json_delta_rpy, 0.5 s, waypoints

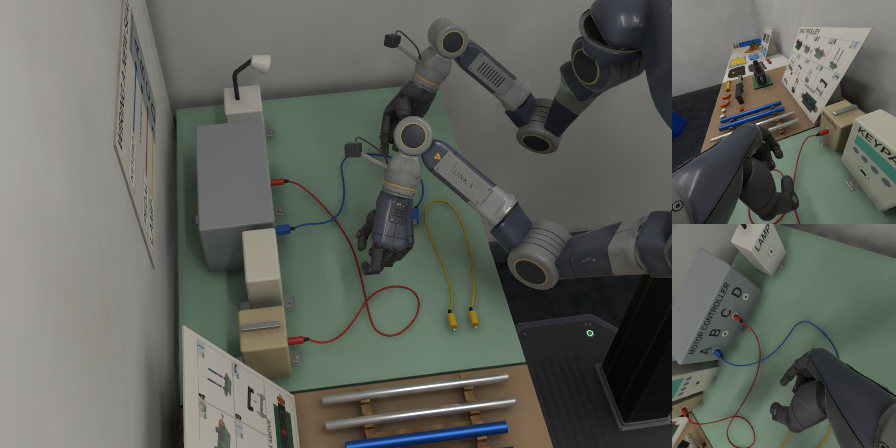R 449 -275 139, 34 84 -41, 37 -53 -77, 15, tips 15 26 124, 15 68 125, 6 43 74, -10 40 66, -21 39 59. L 551 -6 142, 44 0 -90, -1 -100 -1, 15, tips 17 -26 106, 17 -68 108, 7 -44 74, -10 -40 66, -21 -39 59. Base. Camera 695 861 1306, -7 -63 -77, -99 14 -2

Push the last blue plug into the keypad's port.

{"right": {"position": {"x": 0.1, "y": 0.7, "z": 0.2}, "rotation": {"roll": 0.3, "pitch": 0.1, "yaw": -0.3}, "thumb": {"thumb_x": -0.8, "thumb_y": 0.3, "thumb_z": 0.3}, "index": {"index_x": -0.6, "index_y": -0.2, "index_z": -0.2}, "middle": {"middle_x": -0.3, "middle_y": 0.2, "middle_z": -0.6}, "ring": {"ring_x": -0.1, "ring_y": 0.8, "ring_z": 0.0}, "little": {"little_x": -0.1, "little_y": 0.2, "little_z": -0.8}}, "left": {"position": {"x": -0.1, "y": 0.8, "z": 0.1}, "rotation": {"roll": -0.7, "pitch": 0.1, "yaw": 0.2}, "thumb": {"thumb_x": 0.0, "thumb_y": -0.1, "thumb_z": 0.0}, "index": {"index_x": 0.0, "index_y": 0.1, "index_z": 0.0}, "middle": {"middle_x": 0.0, "middle_y": 0.0, "middle_z": 0.1}, "ring": {"ring_x": 0.0, "ring_y": 0.6, "ring_z": -0.7}, "little": {"little_x": 0.6, "little_y": -0.4, "little_z": 0.2}}, "base": {"forward": -16.6, "left": 78.8, "turn_left": 0.0}}
